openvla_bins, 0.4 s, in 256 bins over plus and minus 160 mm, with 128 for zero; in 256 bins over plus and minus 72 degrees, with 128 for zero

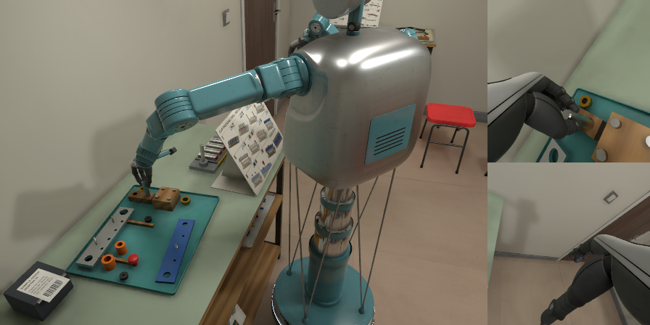R 237 -435 1624, 3 82 57, -50 -48 72, 96, tips 15 -12 123, 21 106 124, 4 106 125. L -361 73 1340, 3 82 57, 76 35 -55, 12, tips 16 -31 124, 23 -57 125, 7 -60 126. Base. Camera 898, -3 -82 -57

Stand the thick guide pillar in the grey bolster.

128 128 128 128 128 128 255 128 128 128 128 128 128 128 128 128 128 115 120 128 128 128 1 128 128 128 128 128 128 128 128 128 128 128 128
